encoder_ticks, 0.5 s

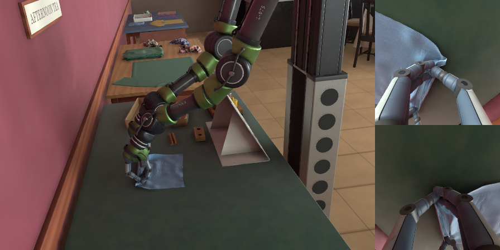R joints -15 12 51 -28 -24 -136, 559 -106 20, 6 7 -100, -99 9 -6, 0, tips 0 -4 145, 12 0 145, -12 5 147. L joints -20 17 45 -44 -30 -109, 569 74 21, 7 -7 -99, 96 28 5, 0, tips 0 -3 143, 12 -14 147, -12 -15 144. Torso joints 840. Base. Camera 454 1189 743, -7 -90 -42, -99 11 -7
1876,2189,2631,1727,1778,499,0,0,-4,145,12,0,145,-12,5,147,1816,2245,2554,1551,1702,802,0,0,-3,143,12,-14,147,-12,-15,144,840,0,0,2048

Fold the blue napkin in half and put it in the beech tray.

1887,2250,2544,1730,1797,491,0,0,16,134,12,-11,139,-12,-11,139,1829,2311,2449,1521,1734,832,0,0,-15,135,12,2,140,-12,-8,142,840,0,0,2048
